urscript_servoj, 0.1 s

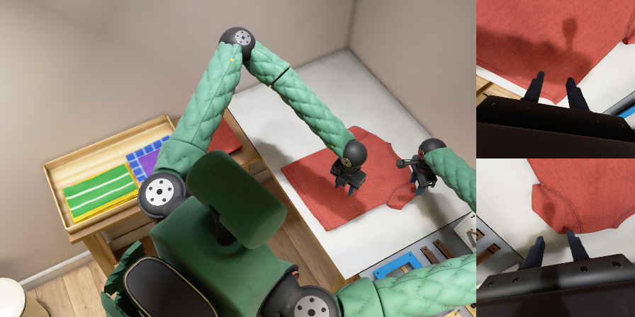R joints 97 38 -116 96 93 -67 -84, 814 -189 81, 0 0 -100, 64 77 0, 43. L joints 103 24 -121 115 -90 62 -90, 635 -7 93, 0 0 -100, 4 -100 0, 42. Torso joints 698. Base. Camera -273 -394 1620, 41 41 -82, 67 -74 -4
servoj([1.6956, 0.6683, -2.0317, 1.6805, 1.6277, -1.1737, -1.4719]) # right
rq_move(156) # right
servoj([1.7972, 0.4177, -2.1115, 2.0078, -1.5769, 1.0804, -1.5673]) # left
rq_move(159) # left
set_torso([0.698])
set_base([0.000, 0.000, 0.0000])

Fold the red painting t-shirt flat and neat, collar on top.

servoj([1.6932, 0.6741, -2.0437, 1.6909, 1.6215, -1.1608, -1.6153]) # right
servoj([1.7937, 0.3842, -2.1264, 2.0765, -1.6245, 1.0631, -1.6028]) # left
rq_move(149) # left
set_torso([0.699])
set_base([0.000, 0.000, 0.0001])
